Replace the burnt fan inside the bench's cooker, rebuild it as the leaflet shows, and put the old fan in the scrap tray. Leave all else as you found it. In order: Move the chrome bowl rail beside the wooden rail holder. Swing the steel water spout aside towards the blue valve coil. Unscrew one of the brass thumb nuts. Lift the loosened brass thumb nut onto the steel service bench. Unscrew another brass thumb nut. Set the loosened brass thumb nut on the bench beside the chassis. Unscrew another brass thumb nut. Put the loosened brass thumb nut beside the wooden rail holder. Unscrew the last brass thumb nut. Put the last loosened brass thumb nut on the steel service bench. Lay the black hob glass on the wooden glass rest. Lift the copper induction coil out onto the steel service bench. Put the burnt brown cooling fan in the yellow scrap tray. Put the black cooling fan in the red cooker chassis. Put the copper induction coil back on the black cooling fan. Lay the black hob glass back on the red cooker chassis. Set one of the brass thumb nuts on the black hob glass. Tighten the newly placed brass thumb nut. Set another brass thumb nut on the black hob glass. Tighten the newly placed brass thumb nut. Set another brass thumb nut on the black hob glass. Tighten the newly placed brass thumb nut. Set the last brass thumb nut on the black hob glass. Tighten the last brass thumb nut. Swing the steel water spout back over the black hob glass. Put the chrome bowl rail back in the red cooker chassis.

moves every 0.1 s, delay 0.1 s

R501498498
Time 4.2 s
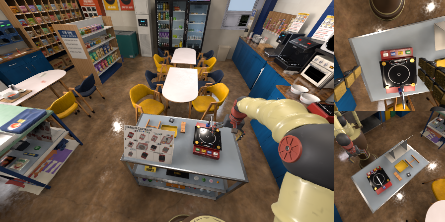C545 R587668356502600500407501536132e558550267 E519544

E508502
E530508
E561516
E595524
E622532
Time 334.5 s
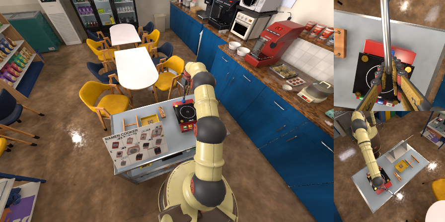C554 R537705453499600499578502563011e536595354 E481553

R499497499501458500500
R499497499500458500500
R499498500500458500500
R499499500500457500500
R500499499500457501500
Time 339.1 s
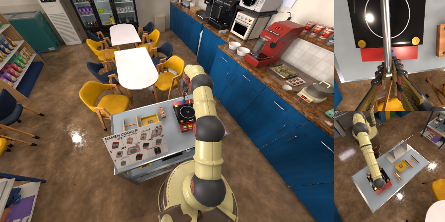C554 R537712453502600501402502480011e536600357 E481553

R499498496
R498495496
R498493496
hold
hold
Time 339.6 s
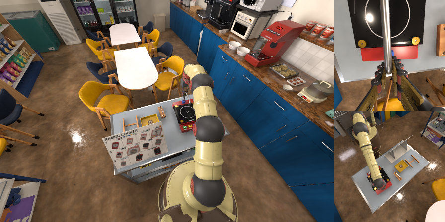C554 R537712452501600500402502480011e536599355 E481553

R499495496
R499497496500500500523
R499498496
hold
hold
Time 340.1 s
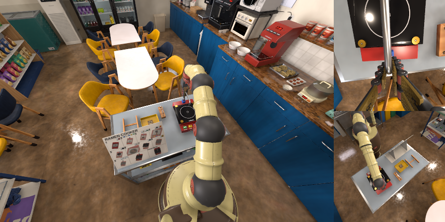C554 R537712452501600501402502480015e536599355 E481553

R499499499
hold
hold
hold
hold
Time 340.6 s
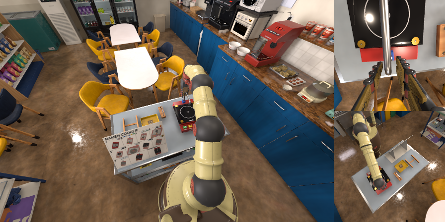C554 R537712452501600500402501480034e536600356 E481553

hold
R497497509
R493496519
R488499520500499500500
R482500513500499500503
